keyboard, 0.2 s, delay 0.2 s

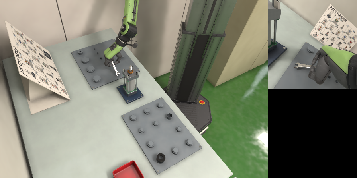R -91 839 865, 1 100 3, -90 2 -44, 0, tips 17 35 106, 19 56 108, 6 44 65, -10 42 57. Base. Camera 881, 2 77 64, 100 -3 0

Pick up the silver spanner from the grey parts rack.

> f6 w2 x1
